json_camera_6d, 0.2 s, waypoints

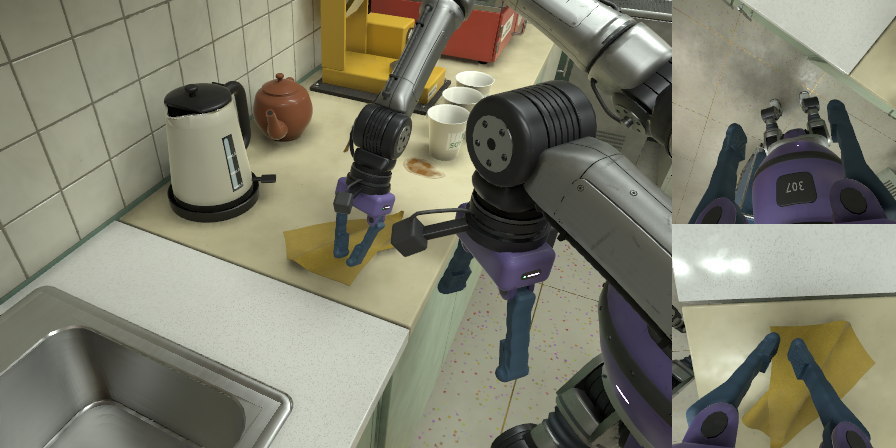R 21 48 862, -23 89 40, -72 -43 54, 13. L 143 96 519, 0 78 62, -31 -59 74, 100. Camera 623, 0 -78 -62
{"right": {"position": [0.021, 0.048, 0.862], "rotation": [-0.656, 0.165, -0.737, -0.719, -0.434, 0.543], "gripper": 0.013}, "left": {"position": [0.143, 0.096, 0.519], "rotation": [-0.949, 0.196, -0.246, -0.314, -0.591, 0.743], "gripper": 0.100}}

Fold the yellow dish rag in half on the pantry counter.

{"right": {"position": [0.019, 0.051, 0.861], "rotation": [-0.654, 0.156, -0.740, -0.717, -0.438, 0.542], "gripper": 0.013}, "left": {"position": [0.143, 0.096, 0.519], "rotation": [-0.949, 0.196, -0.246, -0.314, -0.591, 0.743], "gripper": 0.100}}
